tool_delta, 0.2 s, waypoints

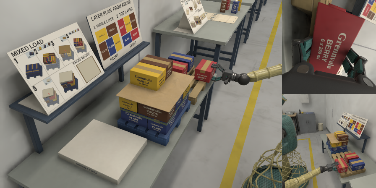R 525 934 1659, -88 0 47, 1 -100 0, 92. Base. Camera 1040, 0 56 83, 100 0 0

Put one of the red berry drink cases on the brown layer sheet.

R500526501500500499476 B500500500
